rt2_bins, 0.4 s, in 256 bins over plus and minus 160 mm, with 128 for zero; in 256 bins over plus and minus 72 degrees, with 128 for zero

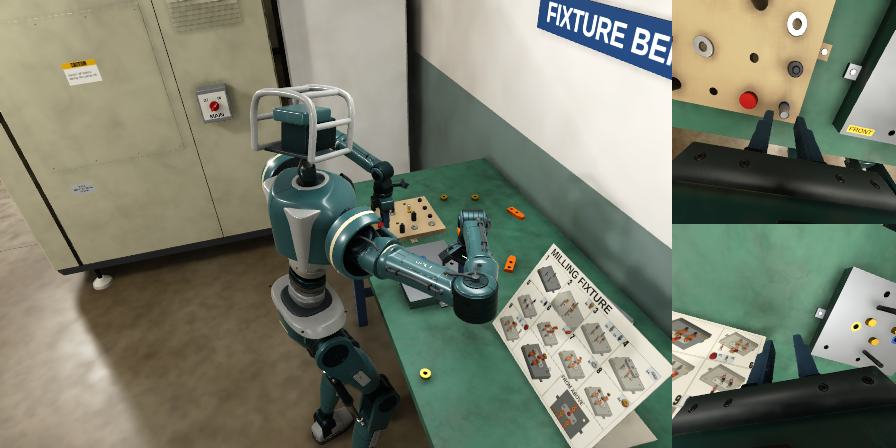R 320 -308 163, 0 0 -100, -20 98 0, 27. L 367 170 83, -1 0 -100, -33 -94 0, 30. Base. Camera -402 -1025 1085, 35 74 -57, 86 -50 -11

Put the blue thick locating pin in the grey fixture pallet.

0 128 128 128 128 128 128 193 127 127 122 128 127 128 186 128 128 128
